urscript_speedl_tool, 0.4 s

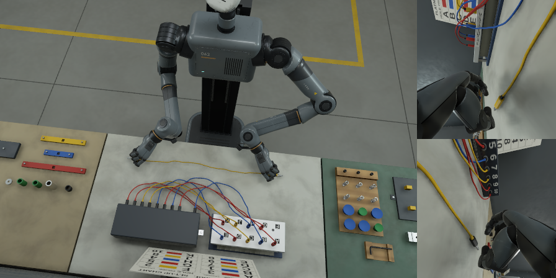R -306 1356 564, -72 69 5, -25 -20 -95, 13, tips 17 26 108, 26 66 109, 6 44 75, -13 41 66. L 337 1356 492, 71 69 -12, -3 20 98, 13, tips 17 -26 108, 26 -66 109, 6 -43 75, -13 -40 67. Base. Camera 1394, 2 90 44, 100 -3 0

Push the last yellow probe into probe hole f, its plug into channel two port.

speedl(in_tool([0.037, -0.009, 0.035, 0.02, 0.00, 0.02]), a=5) # right
rq_move(219) # right
set_thumb([0.000, 0.000, 0.000]) # right
set_index([0.000, 0.000, 0.000]) # right
set_middle([0.000, 0.000, 0.000]) # right
set_ring([0.000, 0.000, 0.000]) # right
speedl(in_tool([0.037, 0.008, 0.036, -0.01, -0.01, -0.02]), a=5) # left
rq_move(221) # left
set_thumb([0.000, 0.000, 0.000]) # left
set_index([0.000, 0.000, 0.000]) # left
set_middle([0.000, 0.000, 0.000]) # left
set_ring([0.000, 0.000, 0.000]) # left
set_base([0.000, 0.000, 0.000])
